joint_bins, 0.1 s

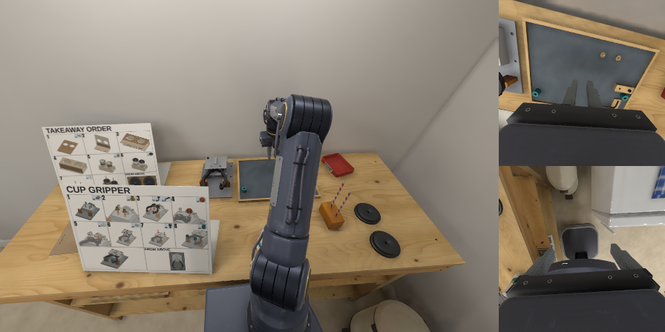R joints -39 18 -3 97 -16 78 41, 374 -49 254, 0 0 -100, 0 -100 0, 110. L joints 59 23 -29 74 10 66 8, 148 699 121, 0 0 -100, 100 8 0, 18. Torso joints 529. Base. Head 84 45. Camera -20 83 685, 7 70 -71, 99 -11 0

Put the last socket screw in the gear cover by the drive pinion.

128 128 128 128 128 128 128 255 121 129 129 130 126 126 136 42 128 128 128 128 128 128
